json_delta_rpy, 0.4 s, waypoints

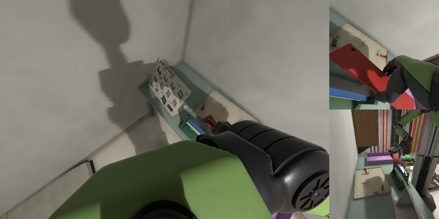R 150 -389 235, -18 3 -98, 14 -99 -5, 52, tips 16 15 124, 24 82 125, 6 82 125, -10 44 56. Base. Camera 107 -19 907, 42 -13 -90, -29 -96 0

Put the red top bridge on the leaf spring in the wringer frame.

{"arm": {"position": {"x": 0.4, "y": 0.7, "z": 0.9}, "rotation": {"roll": -0.1, "pitch": 0.0, "yaw": 0.0}, "grip": 0.38, "thumb": {"thumb_x": 2.1, "thumb_y": 37.0, "thumb_z": -10.9}, "index": {"index_x": -1.1, "index_y": -20.4, "index_z": -4.1}, "middle": {"middle_x": -1.1, "middle_y": -19.2, "middle_z": -5.0}, "ring": {"ring_x": 0.0, "ring_y": 0.1, "ring_z": 0.0}}, "base": {"forward": -17.3, "left": -0.4, "turn_left": 3.1}}
